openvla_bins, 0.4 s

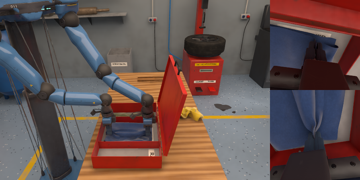R -154 255 1256, 5 89 45, -3 45 -89, 5. L 78 257 1239, 5 89 45, -3 45 -89, 7. Base. Camera 834, -4 -89 -45

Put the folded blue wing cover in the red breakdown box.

127 136 128 128 127 130 62 127 136 128 130 127 130 61 128 128 128
